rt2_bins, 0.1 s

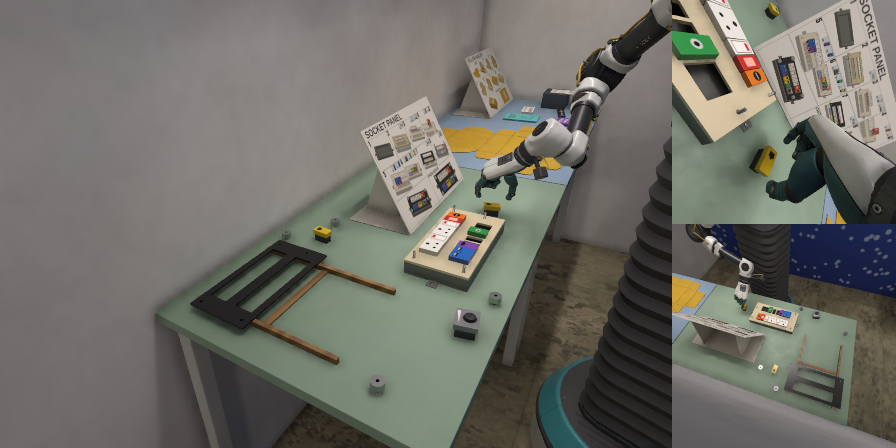R 153 -488 64, -29 -19 -94, 54 -84 0, 41, tips 15 8 124, 15 86 125, 7 43 74, -10 40 66, -21 39 60. Base. Camera 1183 75 599, -55 -68 -48, -76 65 -4

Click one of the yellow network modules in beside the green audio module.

0 128 127 124 128 127 127 146 128 128 128 128 128 128 128 128 128 128 128 128 128 128 128 128 128 128
